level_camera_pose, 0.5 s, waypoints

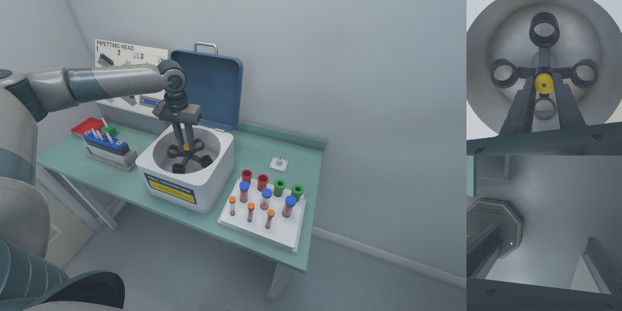R 536 211 104, 0 100 0, 94 0 -35, 128. L -170 504 547, 0 100 0, -97 0 24, 26. Base. Head 21 45. Camera 691, 0 71 70, 100 0 0
R634553276500600500594500465128 L458626387500600500403500524026 B500500500 E500500

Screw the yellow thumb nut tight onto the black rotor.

L457626387500600500403500523040
